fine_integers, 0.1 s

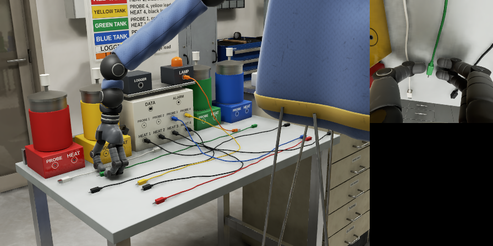R 809 38 5, 3 17 -99, -100 4 -2, 21, tips 0 -22 159, 15 21 159, -15 21 160. Base. Camera -270 896 575, 62 -73 -28, -77 -64 -3
80900,3808,533,-20801,21616,1502,2082,0,-2241,15861,1517,2085,15947,-1517,2098,15995,0,0,0

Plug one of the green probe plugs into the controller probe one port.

80905,3815,467,-20795,21603,1506,1191,0,-1741,15861,1517,1711,16045,-1517,1656,15996,2,-1,-1
